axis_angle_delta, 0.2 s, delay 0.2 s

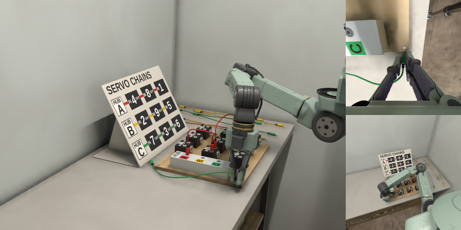R 460 299 44, 1 10 -100, -100 5 0, 10. Base. Camera 174 1448 604, 38 -87 -30, -91 -41 3

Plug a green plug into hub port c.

position: -0.1 -1.0 0.1; rotation: -1.00 0.08 0.00 5.4; gripper: 0.8
base: 0.0 0.0 0.0
